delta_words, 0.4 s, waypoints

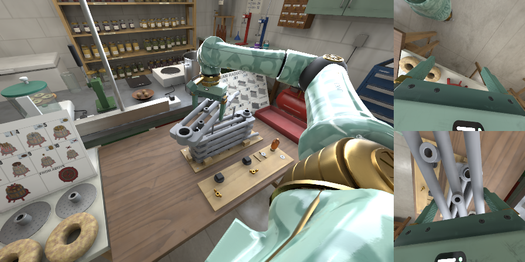R 43 328 495, -1 100 -1, -86 0 52, 101. L -435 289 -220, 1 100 0, -69 1 -73, 110. Base. Head -46 40. Camera 579, 0 65 76, 100 0 0

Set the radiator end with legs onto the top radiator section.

R right 72 up 2 away 65 cw 28 close 16 L near 2 tipaway 0 B500500500
